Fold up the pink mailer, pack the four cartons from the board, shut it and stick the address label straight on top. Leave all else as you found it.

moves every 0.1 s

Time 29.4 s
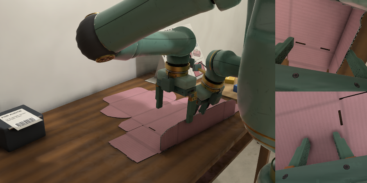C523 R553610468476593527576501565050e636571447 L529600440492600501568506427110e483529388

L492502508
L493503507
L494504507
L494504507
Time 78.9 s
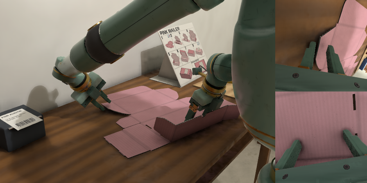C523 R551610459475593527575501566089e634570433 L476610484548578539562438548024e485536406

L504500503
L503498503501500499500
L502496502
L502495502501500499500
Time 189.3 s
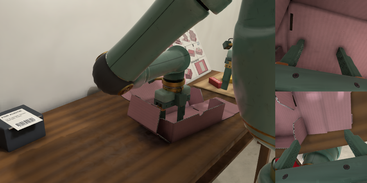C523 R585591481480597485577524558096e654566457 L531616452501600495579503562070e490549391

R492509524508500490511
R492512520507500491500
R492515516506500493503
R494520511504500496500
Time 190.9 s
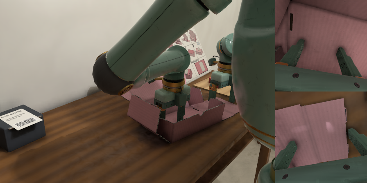C523 R580611490495600497580505560110e646565460 L531616452501600495579503562070e490549391

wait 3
R499501500
hold
R499502501
hold
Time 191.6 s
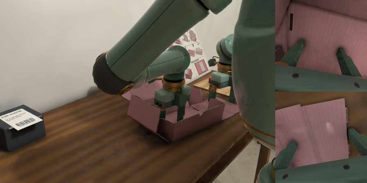C523 R580611490495600497580505560110e646565460 L531616452501600495579503562070e490549391

R500501501
R500501500
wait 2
R499501500
R498501500
R497501499
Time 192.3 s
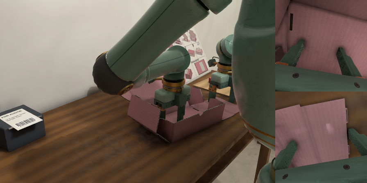C523 R580611490496600498580505560110e646565460 L531616452501600495579503562070e490549391

R496501498
R497501499
hold
R498501499
R497501499
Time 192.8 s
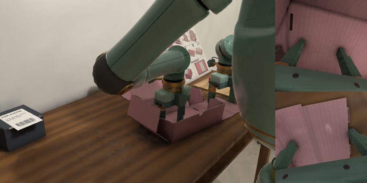C523 R579611489496600498580504560110e646565460 L531616452501600495579503562070e490549391

hold
hold
R496501498
hold
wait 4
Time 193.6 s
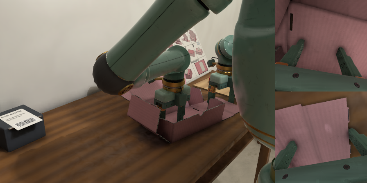C523 R579611489497600498580504560110e645565460 L531616452501600495579503562070e490549391

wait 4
R496499498
R496498498
R496496498
R496496498
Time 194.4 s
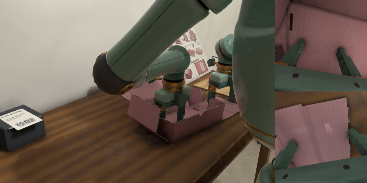C523 R579610489496600498580504560110e645565460 L531616452501600495579503562070e490549391

R496495498
R495494497
R495493497
R494493497
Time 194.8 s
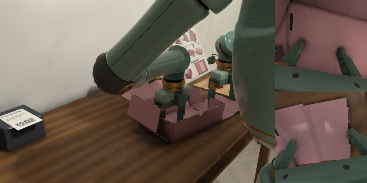C523 R579608489497600498580504560110e645565460 L531616452501600495579503562070e490549391

R494493497
R493493496
R493493496
R493492495
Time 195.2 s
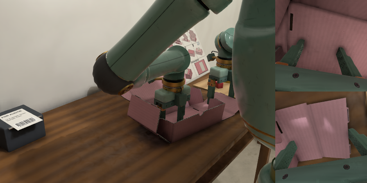C523 R578605489497600498580503560110e644565460 L531616452501600495579503562070e490549391

R492492495
R492493495
R491494494
R491494494
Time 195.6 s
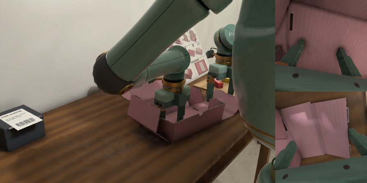C523 R577602488497600499580503559110e642565460 L531616452500600495579503562070e490549391

R490494493
R491495493
R492497495
R494500496
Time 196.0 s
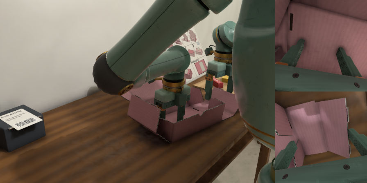C523 R576599487497600499580503560110e640565459 L531616452500600495579503562070e490549391

hold
hold
hold
R503505503498499502489
R511508509498499501464
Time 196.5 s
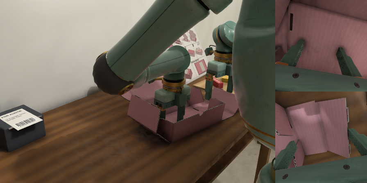C523 R576599487497600499580503560110e641565460 L531616452500600495579503562070e490549391

R517507514499500500500
R513505510499499501500
R509503508
hold
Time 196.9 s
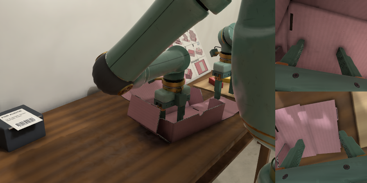C523 R582602492498600499580502561074e646564461 L531616452501600495578503562070e490549391

R501501502
hold
hold
R507500507500500499468 L500503499
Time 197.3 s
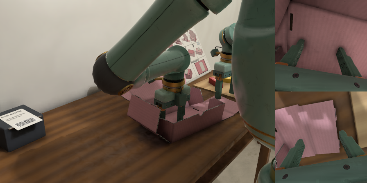C523 R583602492498600499580503560074e647564461 L531616452501600495578503562070e490549391

R516500514501500499460 L500495499499500500492
R519502516501500499460 L499485500
R519505513501501499460 L498477500499500499483
R516510511500500499467 L495476501498500498500
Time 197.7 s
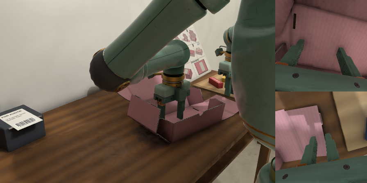C523 R590603498499600500580501560003e652563463 L531610452501600494579503562070e488547392

R512513509500500500500 L493477502496500497475
R507510505 L491479503494500496500
L489480504493500495485
L487480504492500494500
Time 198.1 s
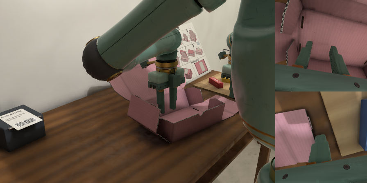C523 R593607500499600500580501560000e654563463 L527601453506599487579503562038e484541395

L487481504492500494494
L486483504491499494500
L485485503491500493497
L482489503491500493500
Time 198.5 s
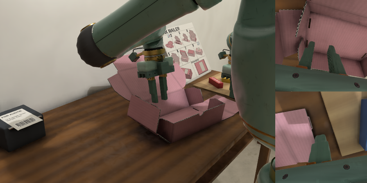C523 R593607500499600500580501560000e654563463 L521594454516595475579503561029e481535399

L480494503491500493500
L479499502491500493500
L478503501492500494500
L478505500492500494500
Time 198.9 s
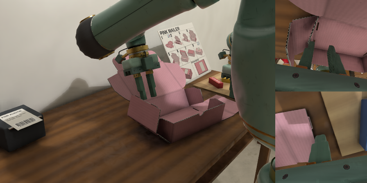C523 R593607500499600500580501560000e654563463 L513592455525589463579503561029e480532403

L480505500493500495503
L488503499496500497500
L496501499499500499494
hold
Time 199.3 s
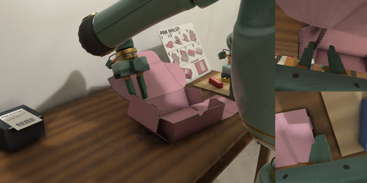C523 R593607500499600500580501560000e654563463 L507594455530585457579503561026e481531405

L500500500500500501500
hold
hold
hold
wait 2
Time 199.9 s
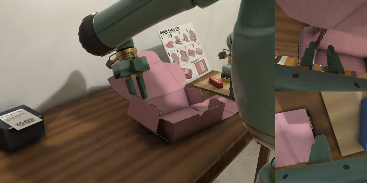C523 R593607500499600500580501560000e654563463 L507594455529585457579504561026e481531405

hold
R501499499 L501500499
hold
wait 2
L502504498
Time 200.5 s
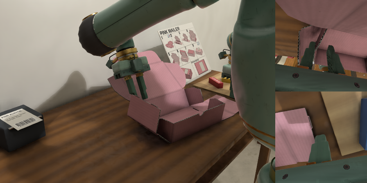C523 R593606500499600500580501560000e655563463 L507594455529585457579504561026e481531405

L503509496
L504511495
L504511494499500500500
L504511495
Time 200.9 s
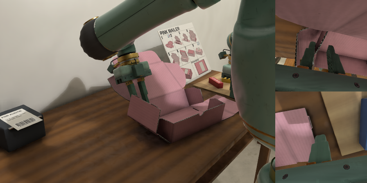C523 R593606500499600500580501560000e655563463 L508598453529585457579504561026e482533404

L503510495
L502506497
hold
L500500500
